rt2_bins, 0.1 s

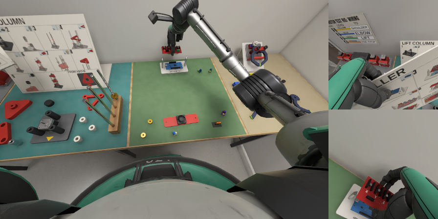R 646 -102 976, 2 0 -100, 100 0 2, 51, tips 15 14 124, 23 80 125, 6 80 125, -10 42 56, -22 41 51. L 344 625 1323, 7 -27 -96, -79 -60 11, 0, tips 16 -35 124, 22 -47 124, 5 -48 123, -12 -47 123, -28 -49 109. Base. Head -6 56. Camera 109 -7 1313, 48 -6 -87, -10 -99 1

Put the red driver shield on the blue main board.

0 128 127 121 128 128 128 157 128 128 128 128 128 128 128 128 128 128 128 128 128 128 128 128 128 128 128 128 128 254 128 128 128 128 128 128 128 128 128 128 128 128 128 128 128 128 128 128 128 128
